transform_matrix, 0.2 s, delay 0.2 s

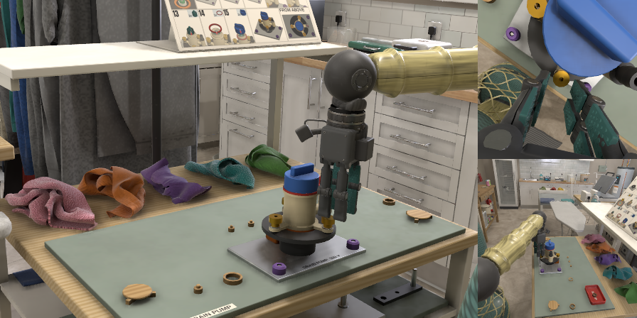R 536 -240 126, 0 0 -100, 18 -98 0, 32. Camera -42 660 533, 64 -71 -30, -73 -68 3
matrix: 0.984 0.179 0.005 0.536 0.179 -0.984 0.003 -0.240 0.005 -0.002 -1.000 0.126; gripper: 0.032

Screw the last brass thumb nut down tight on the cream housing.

matrix: 0.983 0.181 0.001 0.537 0.181 -0.983 -0.004 -0.240 0.000 0.005 -1.000 0.216; gripper: 0.077
